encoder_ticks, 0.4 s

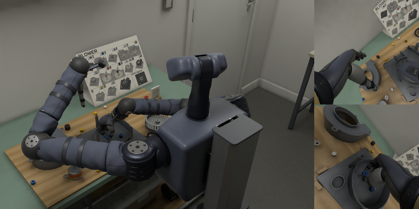R joints 59 8 -69 101 30 -88 53, 505 92 65, 0 0 -100, 91 40 0, 5, tips 16 33 124, 15 61 126, 7 44 65, -10 42 58, -21 41 53. L joints 89 45 -58 109 66 -100 53, 548 198 295, 0 0 -100, -100 0 0, 96, tips 15 12 123, 21 -106 124, 4 -106 125, -13 -107 122, -28 -104 102. Torso joints 629. Base. Camera -538 649 1050, 64 -52 -57, -62 -79 2
2717,2138,1268,3194,2393,1042,2648,5,16,33,124,15,61,126,7,44,65,-10,42,58,-21,41,53,3056,2564,1388,3283,2798,909,2656,96,15,12,123,21,-106,124,4,-106,125,-13,-107,122,-28,-104,102,629,0,0,2048

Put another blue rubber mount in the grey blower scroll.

2710,2142,1264,3194,2386,1050,2648,0,17,40,123,16,54,124,7,44,66,-11,42,58,-21,41,54,3056,2565,1388,3283,2798,909,2656,96,15,12,123,21,-106,124,4,-106,125,-13,-107,122,-28,-104,102,629,0,0,2048
